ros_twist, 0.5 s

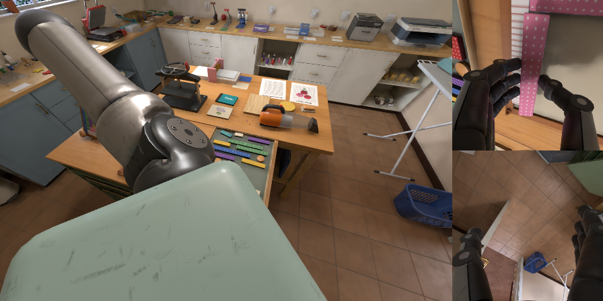R 390 -358 443, 0 0 -100, 0 100 0, 126, tips 0 -75 145, 23 74 147, 0 74 147, -23 74 147. L 41 644 64, 24 -20 -95, -73 61 -31, 21, tips 0 23 145, 23 -16 147, 0 -16 147, -23 -16 146. Base. Head 64 52. Camera 84 68 727, 27 55 -79, 90 -44 0

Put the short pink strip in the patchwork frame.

right_twist: {linear: {x: 0.000, y: 0.000, z: 0.000}, angular: {x: 0.00, y: 0.00, z: 0.00}}
right_gripper: {position: 0.126}
right_thumb: {thumb_x: 0.000, thumb_y: 0.000, thumb_z: 0.000}
right_index: {index_x: 0.000, index_y: 0.000, index_z: 0.000}
right_middle: {middle_x: 0.000, middle_y: 0.000, middle_z: 0.000}
right_ring: {ring_x: 0.000, ring_y: 0.000, ring_z: 0.000}
left_twist: {linear: {x: 0.001, y: 0.007, z: -0.048}, angular: {x: 0.00, y: 0.00, z: 0.00}}
left_gripper: {position: 0.006}
left_thumb: {thumb_x: 0.000, thumb_y: 0.000, thumb_z: 0.000}
left_index: {index_x: 0.000, index_y: 0.000, index_z: 0.000}
left_middle: {middle_x: 0.000, middle_y: 0.000, middle_z: 0.000}
left_ring: {ring_x: 0.000, ring_y: 0.000, ring_z: 0.000}
cmd_vel: {linear: {x: 0.000, y: 0.000}, angular: {z: 0.000}}
head: {pan: 0.00, tilt: 0.00}
